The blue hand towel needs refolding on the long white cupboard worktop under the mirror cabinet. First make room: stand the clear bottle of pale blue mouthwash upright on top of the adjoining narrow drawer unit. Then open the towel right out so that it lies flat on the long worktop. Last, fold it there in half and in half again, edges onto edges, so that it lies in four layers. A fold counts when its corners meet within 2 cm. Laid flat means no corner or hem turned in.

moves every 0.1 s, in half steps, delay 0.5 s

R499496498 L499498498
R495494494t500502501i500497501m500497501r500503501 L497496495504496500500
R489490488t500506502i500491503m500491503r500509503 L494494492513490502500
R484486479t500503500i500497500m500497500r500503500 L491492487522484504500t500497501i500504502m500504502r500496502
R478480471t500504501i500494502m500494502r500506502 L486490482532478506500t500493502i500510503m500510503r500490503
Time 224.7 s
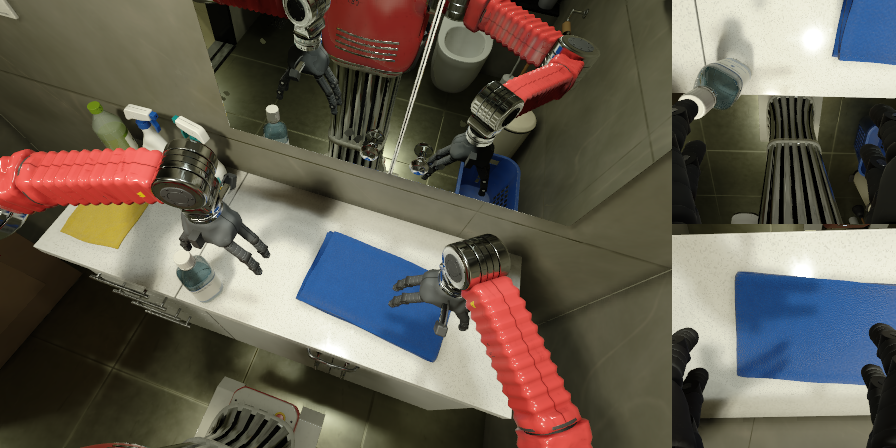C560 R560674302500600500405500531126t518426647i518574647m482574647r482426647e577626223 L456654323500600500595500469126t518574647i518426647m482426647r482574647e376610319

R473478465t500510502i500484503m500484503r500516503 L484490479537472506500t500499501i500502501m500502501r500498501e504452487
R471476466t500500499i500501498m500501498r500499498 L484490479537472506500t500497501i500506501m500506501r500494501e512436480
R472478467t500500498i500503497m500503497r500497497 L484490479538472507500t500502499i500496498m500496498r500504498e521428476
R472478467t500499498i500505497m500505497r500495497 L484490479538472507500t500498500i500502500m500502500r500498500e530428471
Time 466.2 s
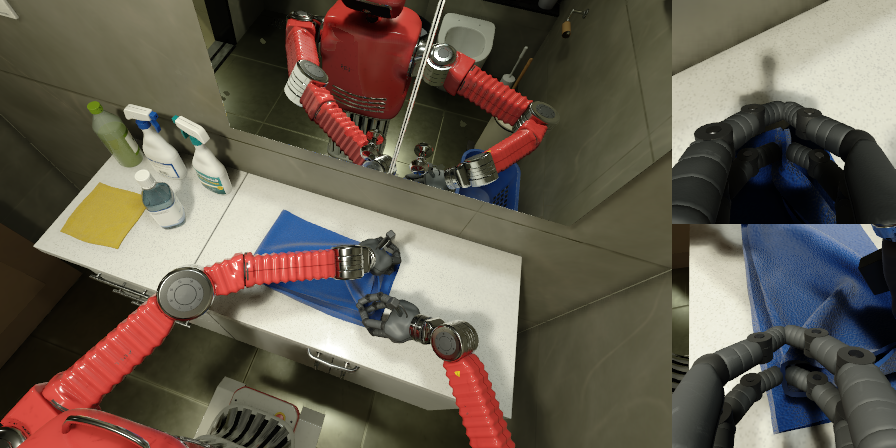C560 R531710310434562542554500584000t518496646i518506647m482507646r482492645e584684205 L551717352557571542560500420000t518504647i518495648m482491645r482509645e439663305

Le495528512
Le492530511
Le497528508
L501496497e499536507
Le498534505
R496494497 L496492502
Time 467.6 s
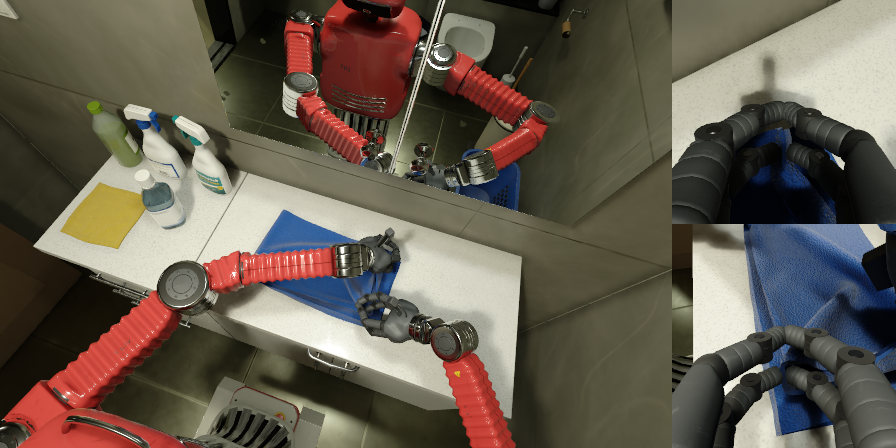C560 R529708310433562542553500585000t518496646i518506647m482507646r482492645e584684206 L549714352557570543560500420000t518504647i518495648m482491645r482509645e435671309

R463432506 L460426510503500494500e456474520
R460428510501500502500 L459426512503500494500
R459426512 L457426513505500493500
R458424510502500504500 L458424510506500495500
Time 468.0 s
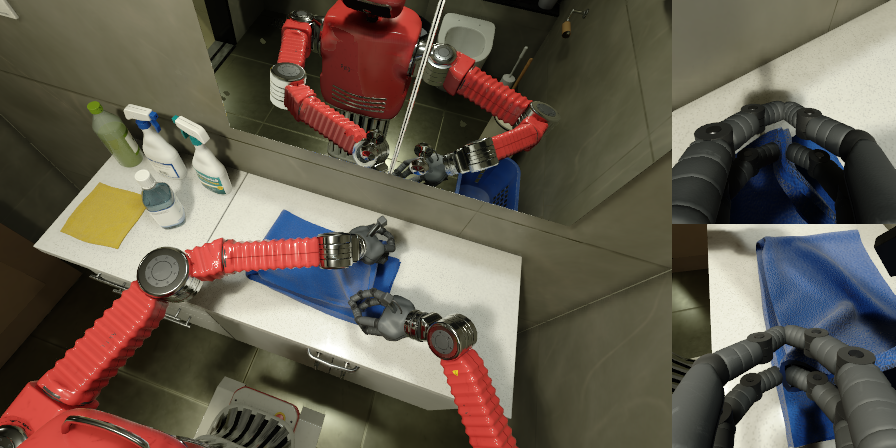C560 R525700309433562541552500586000t518496646i518506647m482507646r482492645e584682208 L544702354559568544560500420000t518504647i518495648m482491645r482509645e428664313

R458424510 L456424511506500495500
R466438509502500504500e491474534 L464438509504500495500
R476452506 L474450507503500496500
R495480498502500504500 L495480498
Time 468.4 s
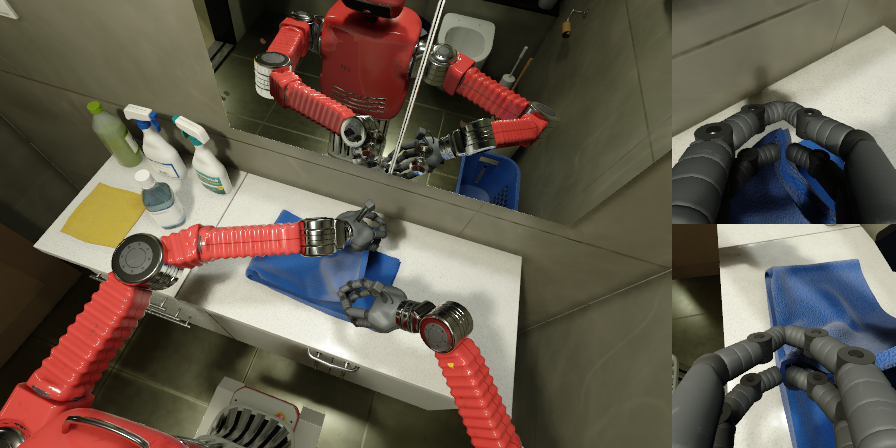C560 R517685311432561540551500586000t518496646i518506647m482507646r482492645e583678215 L536686356562564546560499420000t518504647i518495648m482491645r482509645e419657317

R515512490503500505500 L516512492
R533536485504500507500 L533538490497500504500
R539548484505500506500 L540548486496500505500
R539552484505500504500 L540550486497500504500
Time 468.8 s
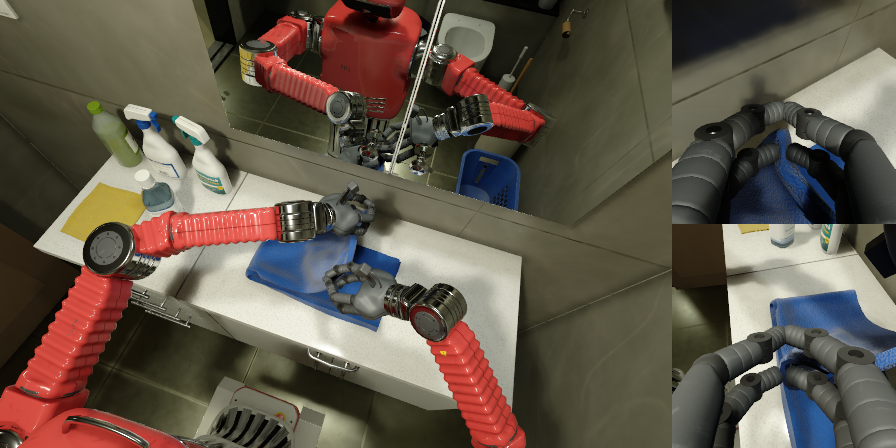C560 R509670314431559541551500586000t518496646i518506647m482507646r482492645e581673224 L527671359564559548560500420000t518504647i518495648m482491645r482509645e409651319

R538552482503500505500 L538550487498500505500
R539552484503500505500 L536552488497500506500
R536548486504500507500 L534548487497500504500
R531546486504500507500 L532546488497502504500
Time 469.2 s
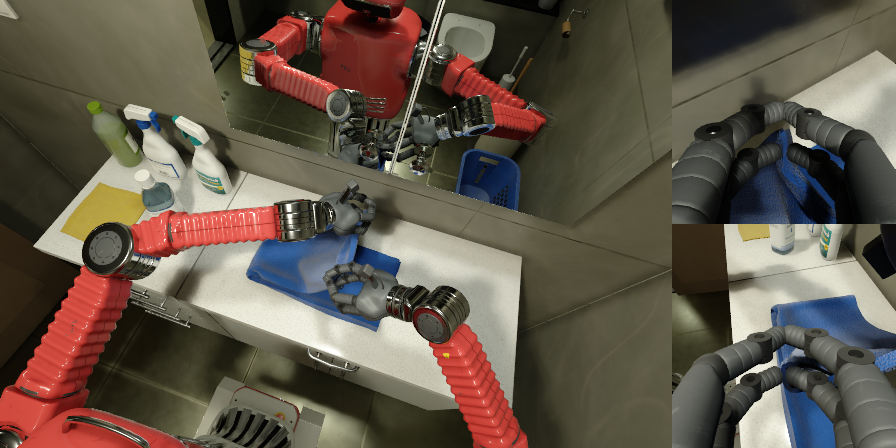C560 R511671313429556542551500586000t518496646i518506647m482507646r482492645e582675221 L529673358564560548560500420000t518504647i518495648m482491645r482509645e411652319

R531546486503500505500 L532546488497502504500
R534548487503500505500 L532546488497500504500
R532548488504500507500 L528546490498500505500
R526544489504500507500 L527542491497500504500
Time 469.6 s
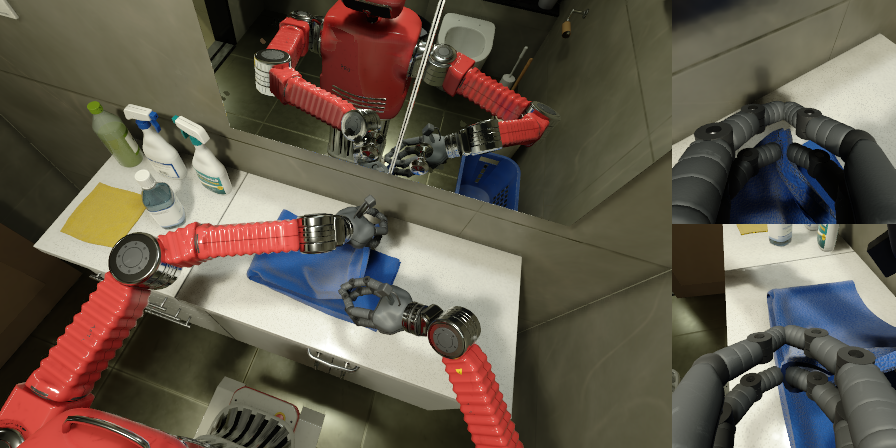C560 R519683310426552543551500586000t518496646i518506647m482507646r482492645e584680210 L538684356561564546560500420000t518504647i518495648m482491645r482509645e421657316

R523540488504500507500 L524540490497500504500
R521538489503500505500 L520538492497500504500
R520538490503500505500 L519536493
R515532490505500504500 L516530492498500501500
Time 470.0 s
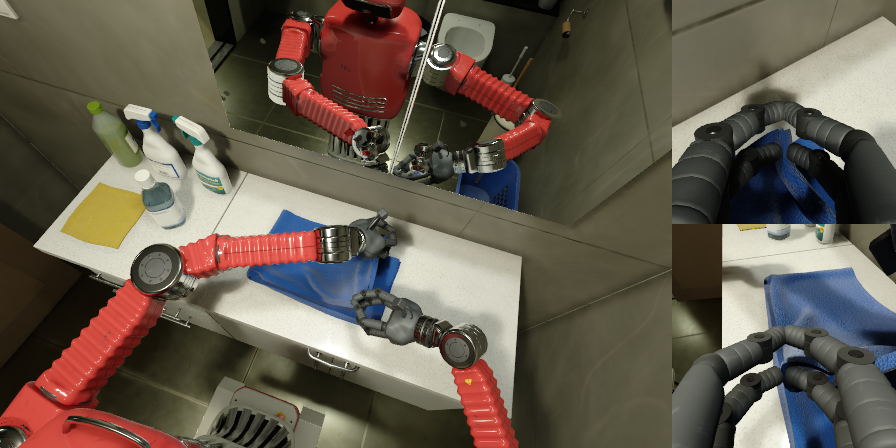C560 R525692308424548544551500586000t518496646i518506647m482507646r482492645e584683202 L544694354560566544560500420000t518504647i518495648m482491645r482509645e429662312

R512522492 L512522492
R508510494501500502500 L506512495
L503502496501500502500
R499500498 L500496500
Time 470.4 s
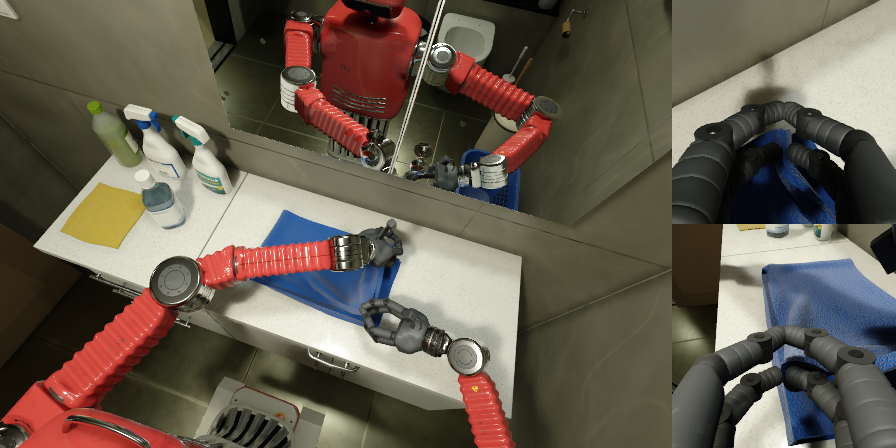C560 R532703305422542546551500586000t518496646i518506647m482507646r482492645e584685197 L550705352557570543560500420000t518504647i518495648m482491645r482509645e436667308

R499498498
hold
hold
hold
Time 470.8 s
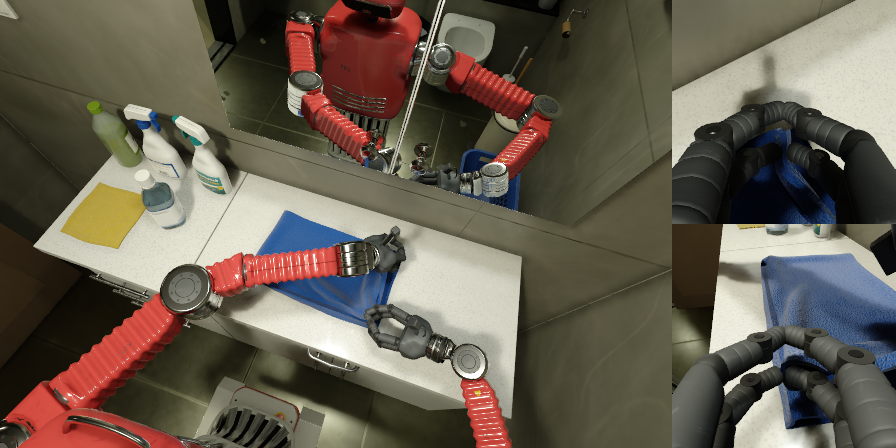C560 R534708304421539547551500586000t518496646i518506647m482507646r482492645e584685194 L552710351557571542560499420000t518504647i518495648m482491645r482509645e439670306

R503504496501500502500 L503504496501504497500
R506512495502500504500 L504512495503508496500
R512520494502500504500 L509524495503512496500
R516524492503500505500 L510528493503514494500
R515524490503500505500 L510524493503514494500
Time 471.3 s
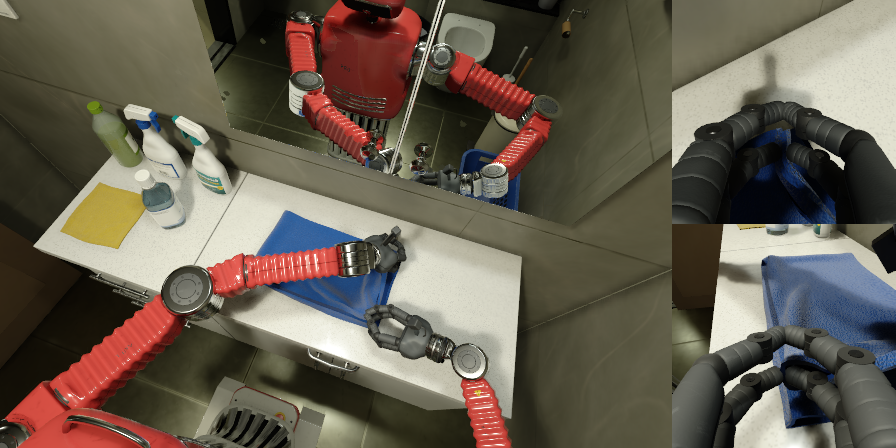C560 R534709304421539546551500586000t518496646i518506647m482507646r482492645e584685195 L552710351556571542560500420000t518504647i518495648m482491645r482509645e440670305

R510516493 L506514495503510496500
R504506495501500502500
L502498499t500474484i500538473
L502496499t500482488i500529481m500523487r500476487
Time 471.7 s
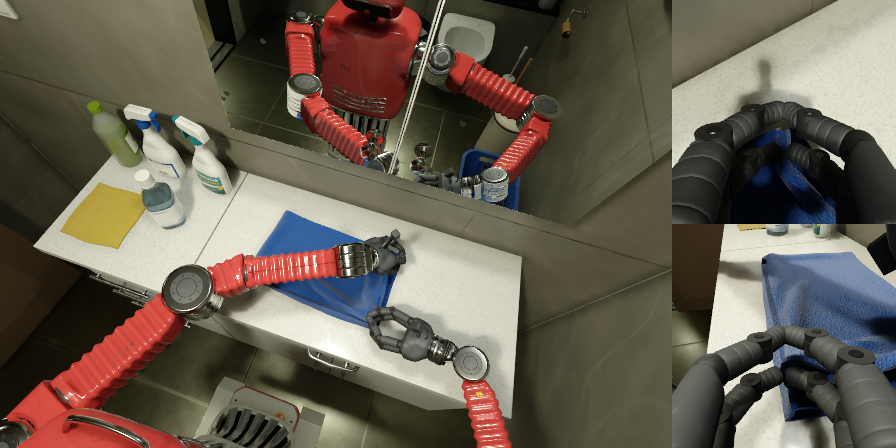C560 R536712303420537547550500586000t518496646i518506647m482507646r482492645e583686194 L554714350561569539555500416000t518504647i518495648m482491645r482509645e439672306

Rt500525484i500463474m500467478 L504496498t500494496i500512493m500511497r500488497
Rt500518489i500472482m500474485r500525486 Lt500506499i500495498m500498501r500501501
R498496501t500506496i500487493m500488495r500512495 L503494496t500504500i500496499m500500502r500499501
Rt500494500i500503499m500502501r500498501 Lt500506500i500493500m500497501r500502500
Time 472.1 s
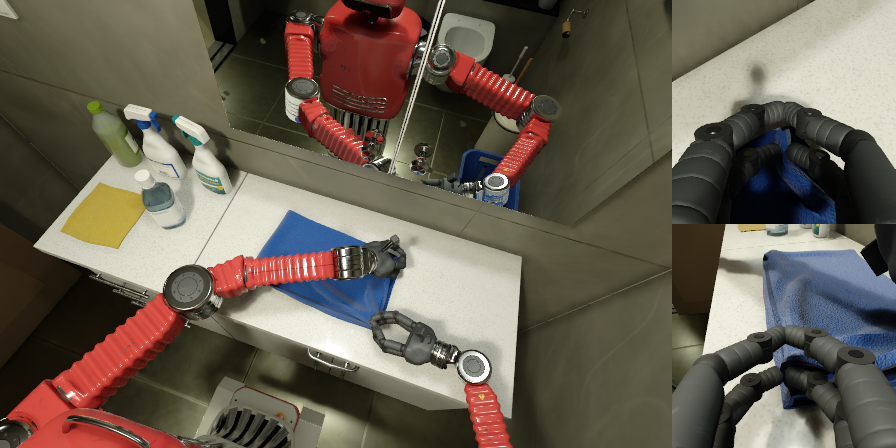C560 R538715302419534547550501586000t518496646i518506647m482507646r482492645e583687193 L555717349564567537550500413000t518504647i518495648m482491645r482509645e437676308

Rt500497500i500502500m500500501r500500501 L503494496t500503501i500496501m500499501r500500499
R501498497t500495500i500505500m500503500r500497501 Lt500506500i500494500m500495500r500503499
Rt500498500i500503500m500501500r500499501 L503494496t500502500i500498500m500498500r500501500
R504496498t500495500i500506500m500505500r500495500 L504490498t500504500i500495500m500494500r500504500
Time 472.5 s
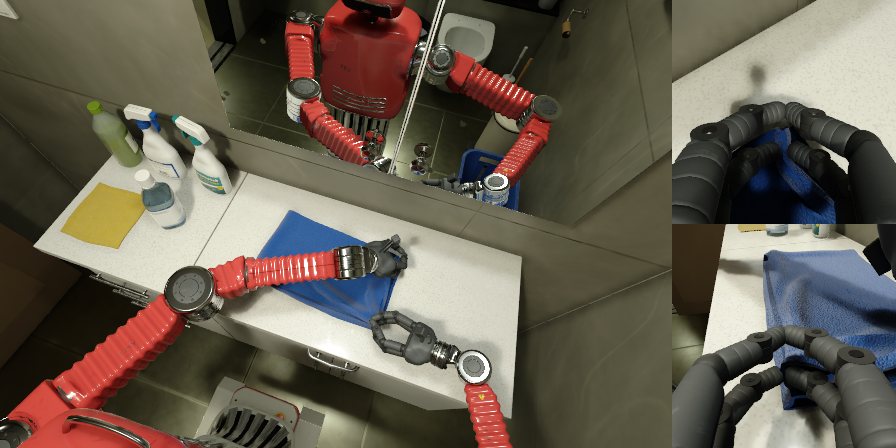C560 R538715302419534547550501586000t518496647i518506647m482508646r482492645e583687193 L556717349564567537550500413000t518508646i518493646m482489646r482512647e438676307

R505494497t500493500i500507500m500507500r500493500 L503486496t500506500i500493500m500493499r500506500
R514488493m500506500 L506474495t500509500i500490500m500491499r500509500
R523482488t500499500i500501500m500500499r500499500 L508462494m500494500
R530478484501500497500t500499500i500502500m500501500r500498500 L510454493t500504500
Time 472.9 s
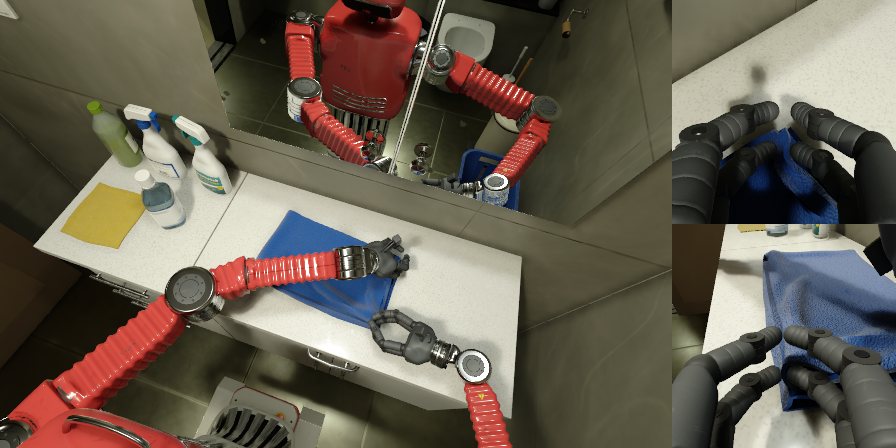C560 R538715303419534547550501586002t518491647i518509647m482510647r482490647e583687193 L556717349564567537550500413010t518513646i518487646m482486647r482514646e439675307

R528474485498502496500t500498500i500502500m500502500 L503454492e506490495
R520462487495506491500t500496500i500505500m500504500r500496500 L489452488
R514450488490510485500t500499500i500502500m500502500r500499500 L473454483
R508446489487510480500t500497500i500504500m500504500r500496500 L463454481
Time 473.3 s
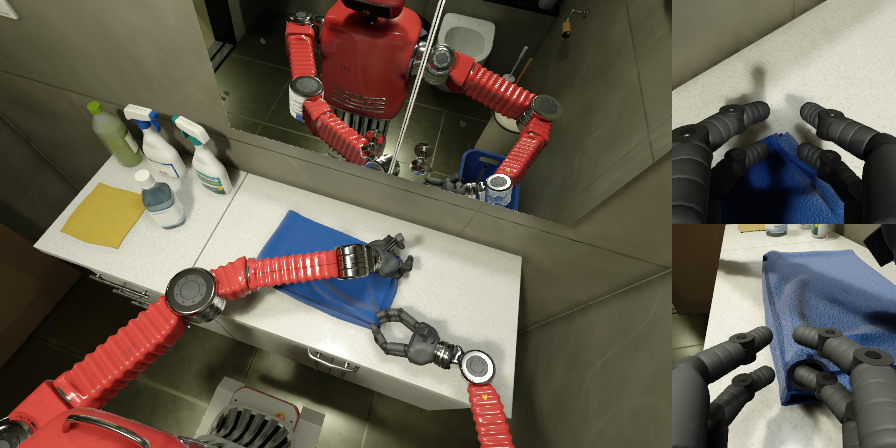C560 R540714302419534547550501586016t518484647i518515647m482516647r482484647e583686193 L557713348564567537550500413026t518521646i518480646m482478646r482521647e440674306

R506444490487510480500t500499500i500502500m500502500r500498500 L462458479
R503460494490510485500t500496500i500504500m500504500r500496500 L472468485
R502476495m500503500 L486482489
R501488497498502496500t500497500 L495490496
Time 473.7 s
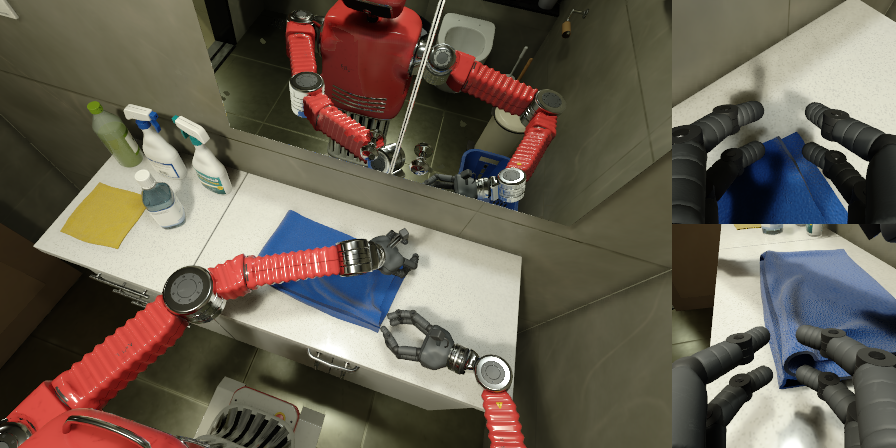C560 R546709300421538548552500585019t518482647i518517647m482517647r482482647e583683189 L558705347564567537550500413031t518523646i518477646m482477647r482524647e440671305

hold
hold
R499498498
R502498499 L499498498t500501500i500499500m500499500r500501500
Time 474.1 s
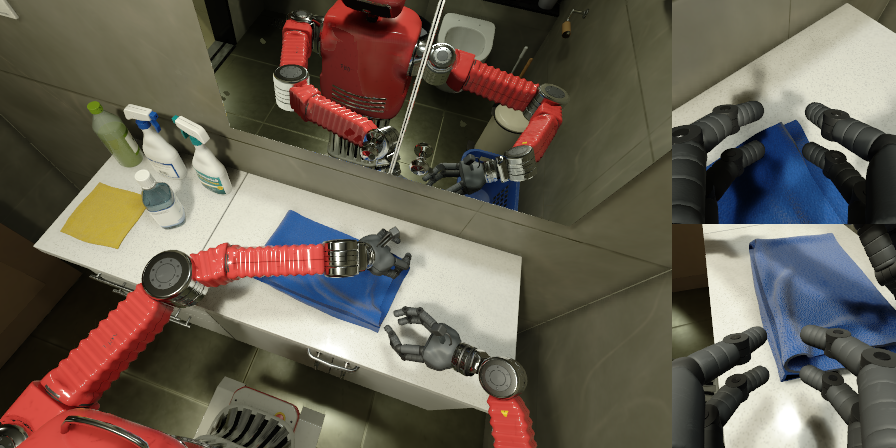C560 R547700298431552550559500581026t518479647i518521647m482521647r482479647e583680187 L550696343564567537550500413031t518523646i518476646m482477647r482524647e432666311

R507500505 L497506504498504496500
R517504511500502500500i500501500m500501500r500499500 L497514511496508493500t500502500i500498500m500498500
R533508524 L494528523494514488500t500502500i500498500m500498500r500502500
R544510533500504500500t500499500r500499500 L496540531491520482500
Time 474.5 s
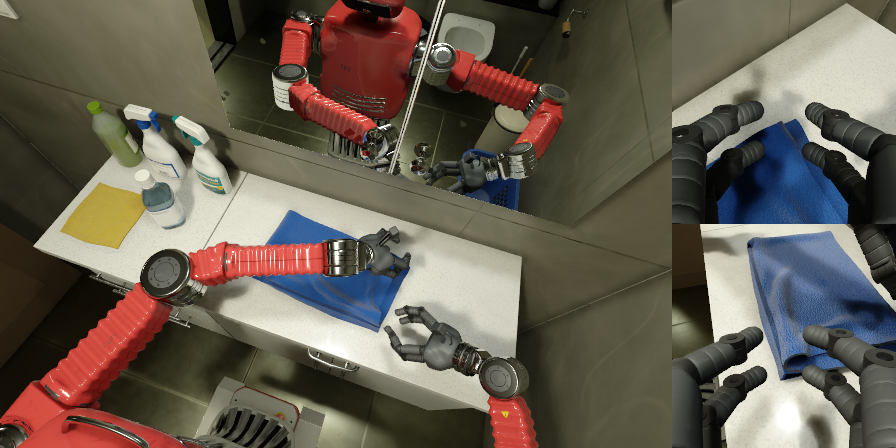C560 R548699298432553550559500581030t518477647i518523647m482523647r482477647e583679187 L550696343564567537550500413031t518523646i518476646m482477647r482524647e431665311

R553514542i500501500 L493548539487522480500t500503500i500497500m500497500r500503500
R553514542500504500500t500499500i500501500m500501500r500499500 L493544535488522481500t500501500i500498500m500498500r500502500
R557514540500506500500t500499500 L495534525492518484500t500503500i500497500m500497500r500503500
R558514542502506499500t500499500i500501500m500501500r500499500 L498522517494512489500
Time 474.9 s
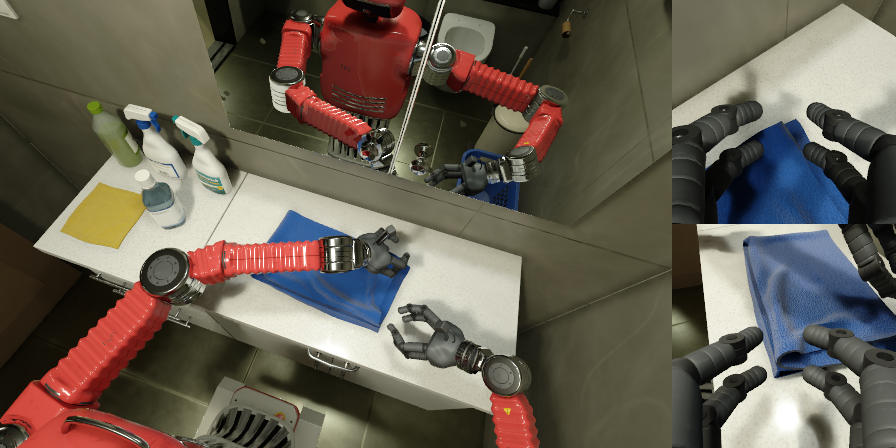C560 R550700300432553551560500580030t518477647i518523647m482523647r482477647e583680188 L550698344568565533546497411034t518525646i518475647m482475647r482525647e429667313

R556514543500506500500 L498510510
R555514541500506500500t500499500i500501500m500501500r500499500 L499500503499502498500
R557514540502506499500
R555514541501506497500t500499500i500501500m500501500r500499500
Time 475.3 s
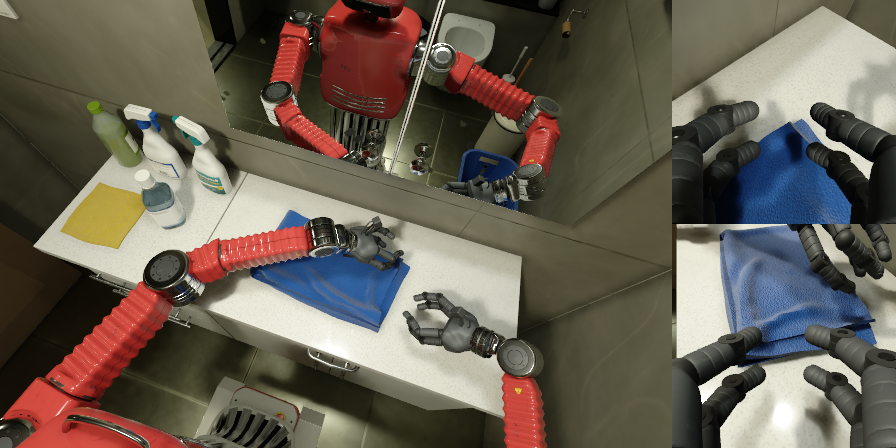C560 R562703309433553552562500579032t518476647i518524647m482524647r482476647e584684197 L549708351580558516531484406039t518527647i518473647m482473647r482527647e424680317

R547512539
R538510530500504500500
R524504517
R513500507
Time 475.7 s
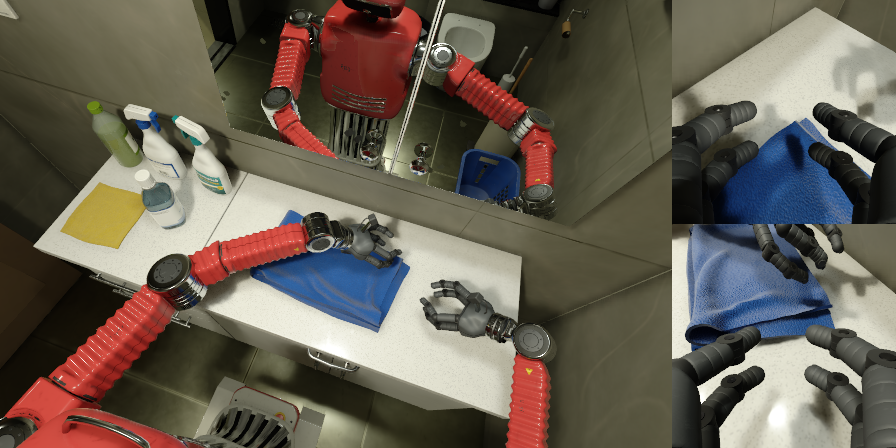C560 R574707318435553555565501576034t518475647i518525647m482525647r482475647e583688208 L549710353583555512526481405042t518529647i518471647m482471647r482529647e424685317

hold
hold
hold
L506504499
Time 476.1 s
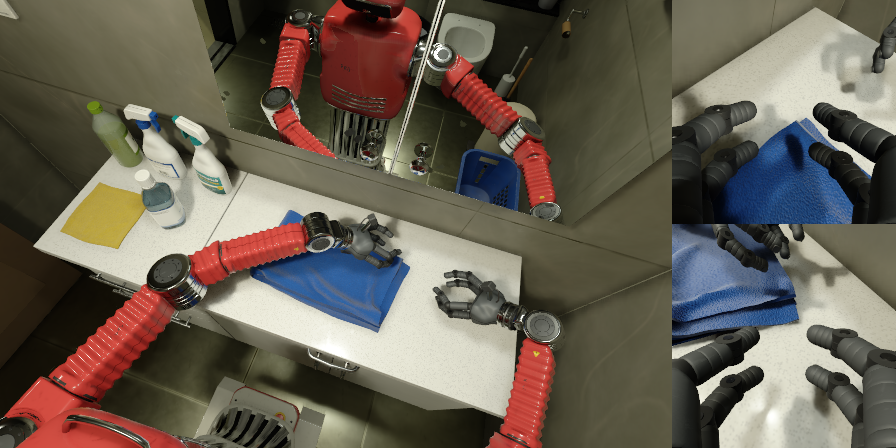C560 R584710325437552557567501574036t518474647i518526647m482526647r482475647e581690220 L549711353583555512526481405043t518529647i518471647m482471647r482529647e424685317

L513512502
L519520506
L522522507
L515522503
L505520502
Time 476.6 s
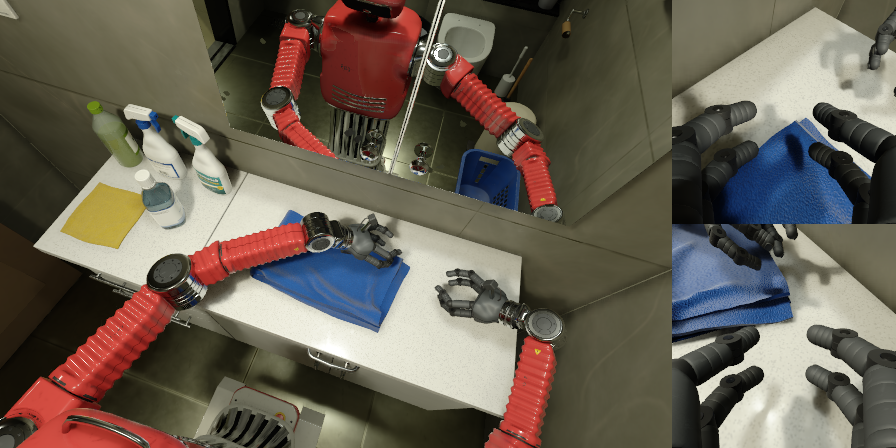C560 R585710326437553557567500574036t518474647i518526647m482526647r482475647e581690222 L549711353583555512526481405043t518529647i518471647m482471647r482529647e424685317

L500518500
L499514498
L501506497
L499500498
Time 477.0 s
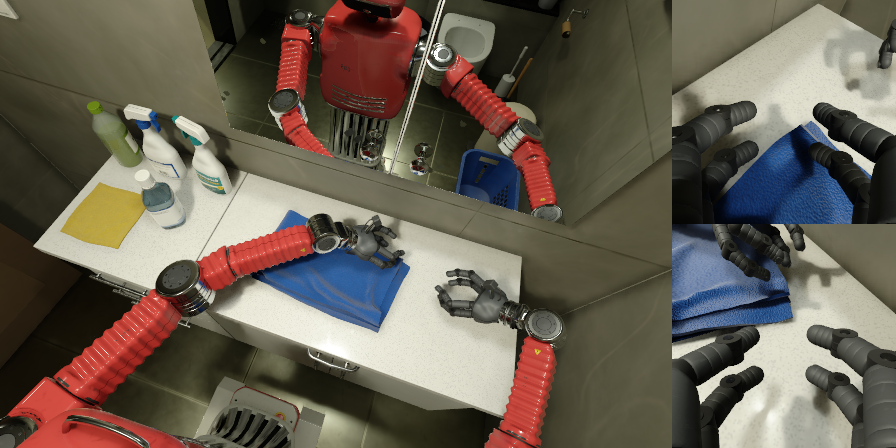C560 R585710326437553557567500574036t518474647i518526647m482526647r482475647e581690222 L552714355583555512526481405043t518529647i518471647m482471647r482529647e430687313

hold
hold
hold
L499496498502500499500t500499499i500502499m500503499r500497499
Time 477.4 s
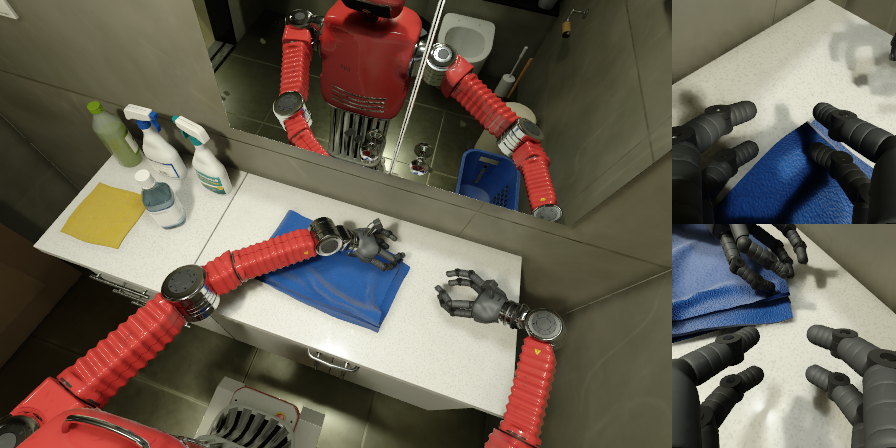C560 R585710326437553557567500574036t518474647i518526647m482526647r482475647e581690222 L553719355583555512526481405043t518529647i518471647m482471647r482529647e431689312

L500498496503500501500t500494499i500509498m500509498r500491498
L500498496t500497500i500503500m500503500r500497500
L501496493t500497500i500505499m500506499r500495499
L501496493499500498500t500489497i500516496m500516495r500484495
L500496496496500497500t500498501i500501501m500502501r500498501
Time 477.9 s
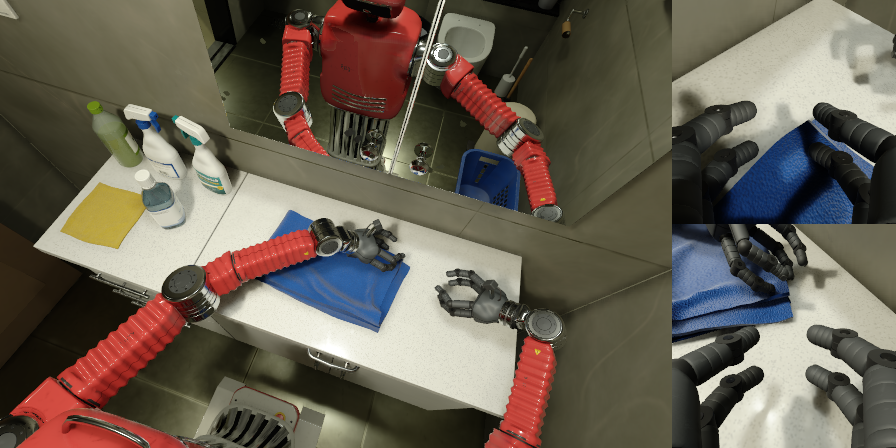C560 R585710326437553557567500574036t518474647i518526647m482526647r482475647e581690222 L553720355583555512526481405043t518529647i518471647m482471647r482529647e431689312

L500498496495500498500t500498501i500500502m500499502r500500502
L500498496495500498500t500499501i500501501m500501501r500499501
L500498496493500499500t500500501i500500501m500500501r500501501
L500498496492500497500t500497500i500503500m500503500r500498500
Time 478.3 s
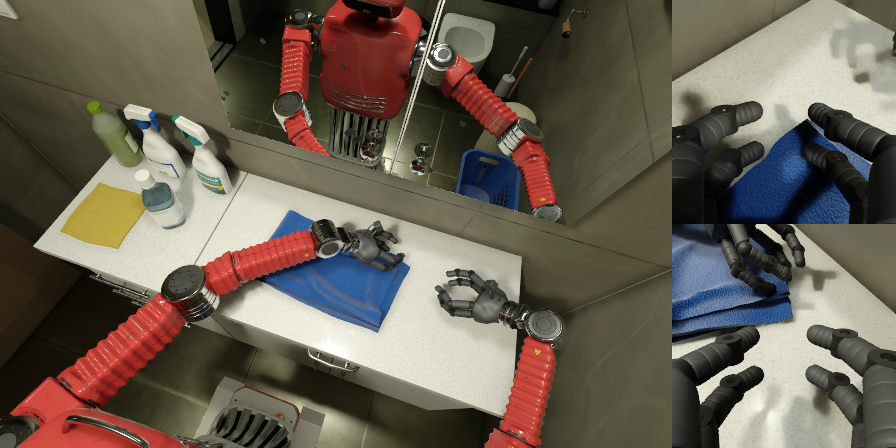C560 R585710326437553557567500574036t518474647i518526647m482526647r482475647e581690222 L554720354582555512526482405034t518525646i518476646m482476646r482524646e431689312

L502498495492500497500t500499500i500502500m500502500r500498500
L500498496492500497500t500491497i500513496m500513496r500487496
L499496494t500498500i500502500m500502500r500498500
L499496494497500499500t500497501i500503501m500503501r500498501
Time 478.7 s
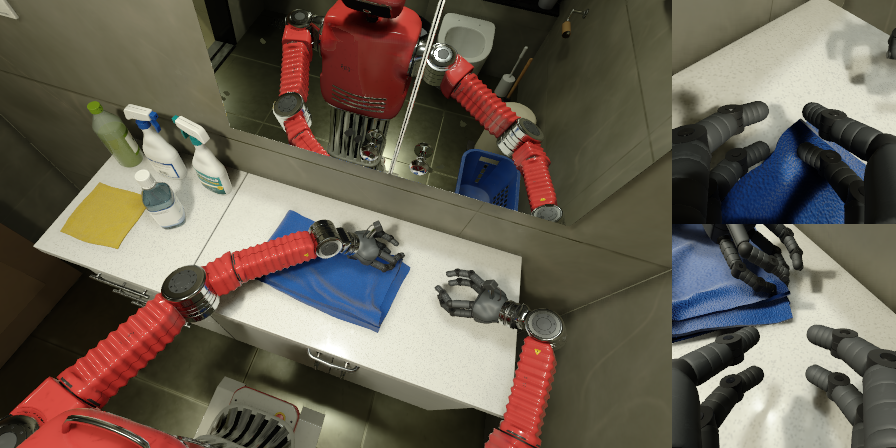C560 R585710326437553557567500574036t518474647i518526647m482526647r482475647e581690222 L554720354583554511526478406024t518521646i518481646m482481646r482519646e431690312

L502494495t500499502i500500502m500501502r500499502
L502494495t500496501i500503501m500504501
L501494493t500495500i500504500m500505500r500496500
Lt500494500i500505500m500506499r500495500
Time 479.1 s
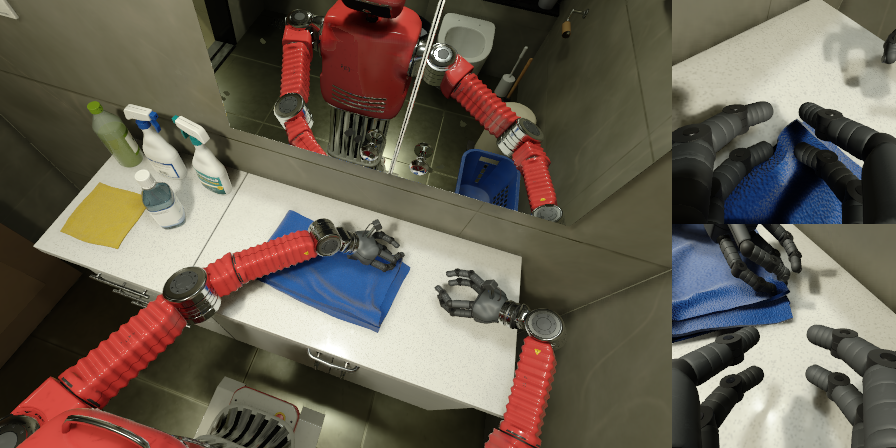C560 R585710326437553557567500574036t518474647i518526647m482526647r482475647e581690222 L554720353584554507526472407016t518517646i518486646m482486646r482514646e431690311

L500496496t500494500i500505500m500507499r500495500
Lt500495500i500505500m500507499r500494500
Lt500494500i500505500m500508499r500493499
Lt500494500i500506500m500504499r500492499
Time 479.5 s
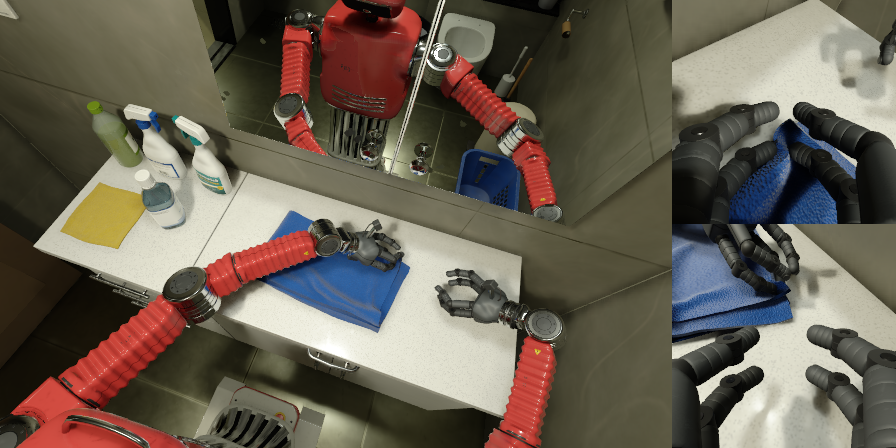C560 R585710326437553557567500574036t518474647i518526647m482526647r482475647e581690222 L554720352584554507526471408010t518514647i518488646m482488647r482512646e431691311

L498492496503500501500t500496498i500506498m500509497r500492497
L497484495510500502500t500487493i500519490m500522489r500479490
L495470491521500505500t500478487i500532481m500535480r500467481
L495460487529500508500t500471482i500539472m500543471r500459472
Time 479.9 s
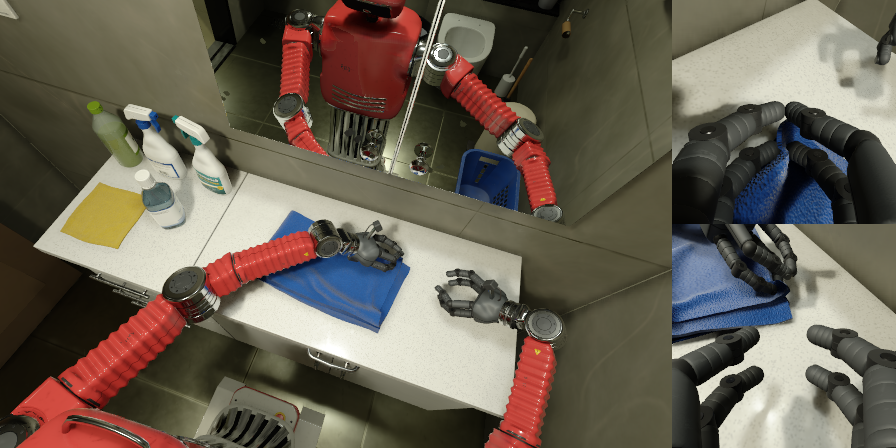C560 R585710326437553557567500574036t518474647i518526647m482526647r482475647e581690222 L554720351584554507526471408000t518507647i518493647m482490648r482510648e431691311

L494454485531500508500
L494462488529500508500i500538473
L495474491519500506500t500473483
hold
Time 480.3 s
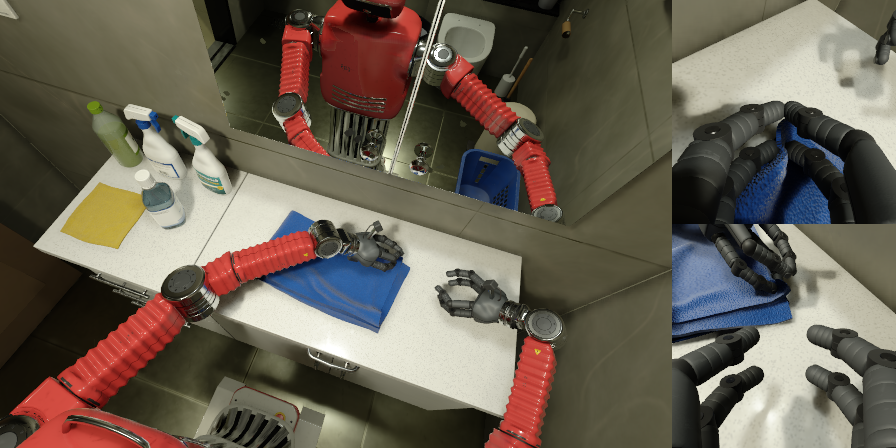C560 R585710326437553557567500574036t518474647i518526647m482526647r482475647e581690222 L554719351584554508526474407000t518505648i518494648m482490649r482508648e430690312

L499494498503500501500
hold
hold
hold
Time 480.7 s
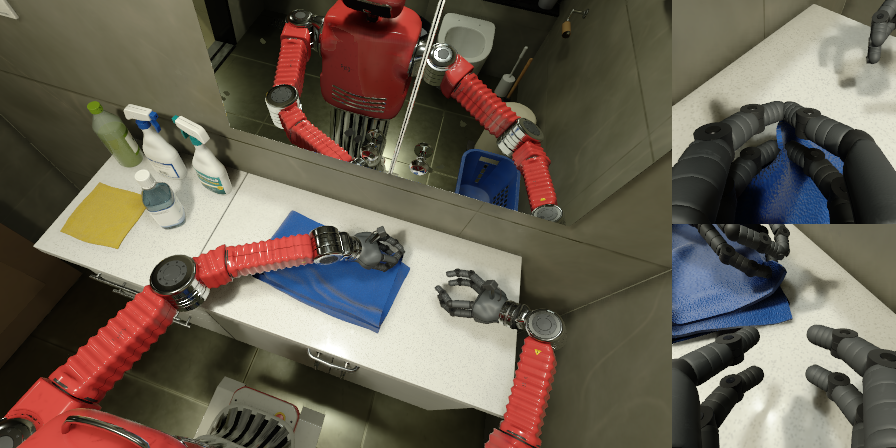C560 R585710326437553557567500574036t518474647i518526647m482526647r482475647e581690222 L553711349581555520527496404000t518504647i518495647m482491649r482507648e426682315

hold
hold
hold
hold
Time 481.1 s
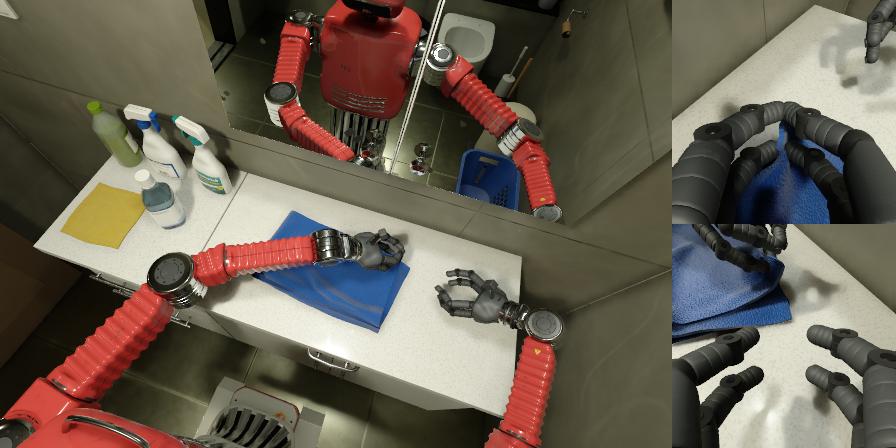C560 R585710326437553557567500574036t518474647i518526647m482526647r482475647e581690222 L553710349580556522527500404000t518504647i518495647m482491649r482507648e426680316

hold
hold
hold
hold
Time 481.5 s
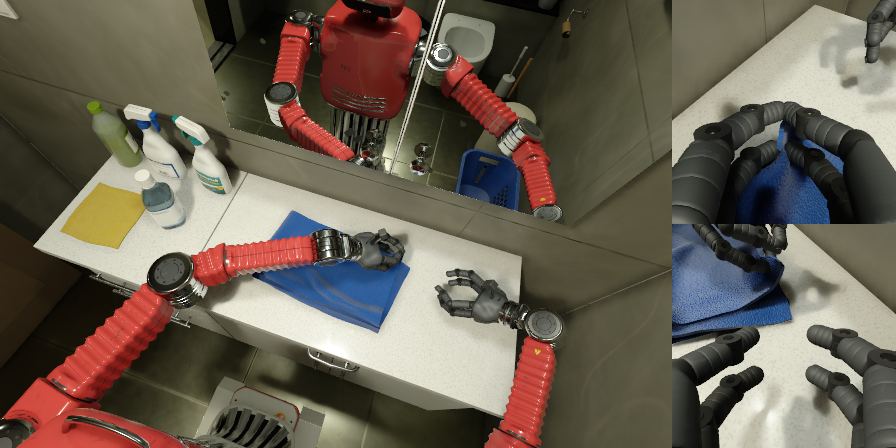C560 R585710326437553557567500574036t518474647i518526647m482526647r482475647e581690222 L553710349580556522527500404000t519504647i518495647m482491649r482507648e426680316

hold
hold
hold
hold
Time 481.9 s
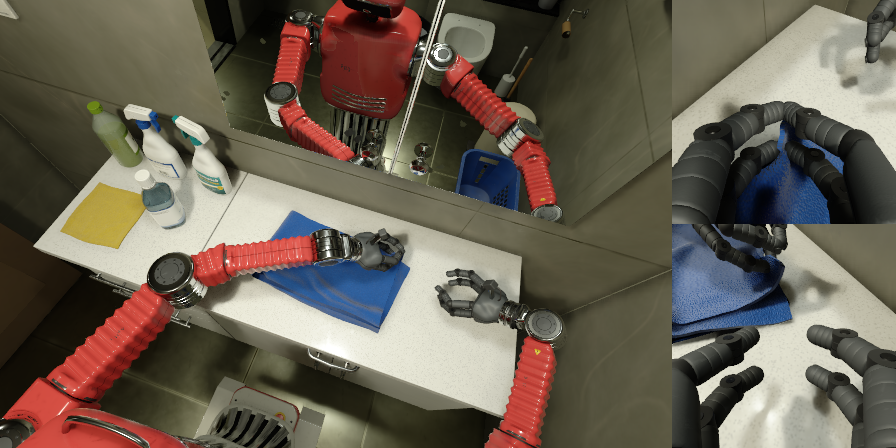C560 R585710326437553557567500574036t518474647i518526647m482526647r482475647e581690222 L553710349580556522527500404000t519504647i518495647m482491648r482507648e426680316

hold
hold
hold
hold
